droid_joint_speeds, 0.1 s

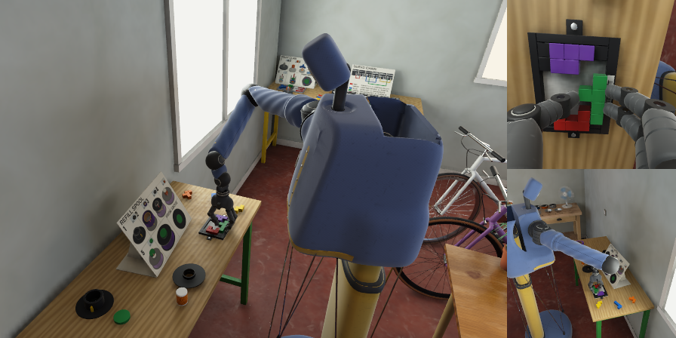R joints 78 61 -117 126 -61 -27 -15, 465 -347 36, 0 -1 -100, -97 26 0, 36, tips 0 -29 176, 15 29 178, -15 29 178. Torso joints 885. Base. Camera 271 1143 1230, 3 -86 -50, -100 -6 5

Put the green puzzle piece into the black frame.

[0.00, 0.00, 0.00, 0.00, 0.00, 0.00, 0.00, 0.75, 0.000, -0.013, 0.001, 0.000, 0.011, 0.000, 0.000, 0.011, 0.000, 0.000, 0.000, 0.000, 0.00]
